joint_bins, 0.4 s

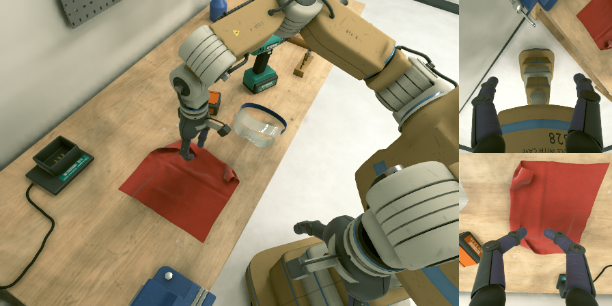R joints 120 34 -128 77 -75 28 84, 458 -371 115, -1 0 -100, 71 70 0, 28, tips 0 -22 146, 0 22 147. L joints 147 -14 -117 75 -63 63 -89, 347 5 277, 0 0 -100, 0 -100 0, 126, tips 0 75 146, 0 -74 147. Torso joints 506. Camera 536 38 709, -22 -52 -82, -96 27 9

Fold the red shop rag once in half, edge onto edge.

110 122 152 160 132 105 191 20 128 132 127 128 123 126 128 128 128 128 128 128 128 255 128 128 128 128 128 128 128
